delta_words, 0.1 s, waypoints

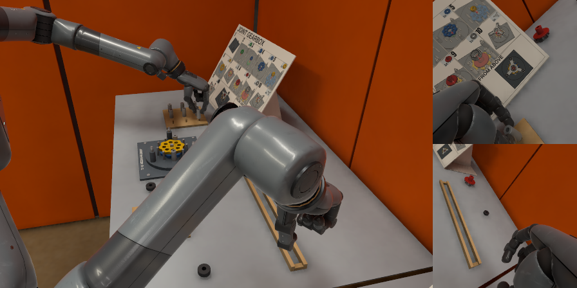R 128 397 388, 0 100 0, 68 0 73, 15, tips 17 24 108, 26 68 109, 6 44 75, -13 40 67. L -59 509 1065, 5 100 0, -100 5 -5, 0, tips 16 -34 123, 24 -58 125, 6 -44 69, -13 -41 62. Base. Camera 559, 0 52 85, 100 0 0

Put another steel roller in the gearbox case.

R right 0 ccw 1 open 1t500499500i500499500m500500499r500500500 L up 20 near 20 tipaway 0 close 1t503491497i499510497m500500498r500500498 B500500500
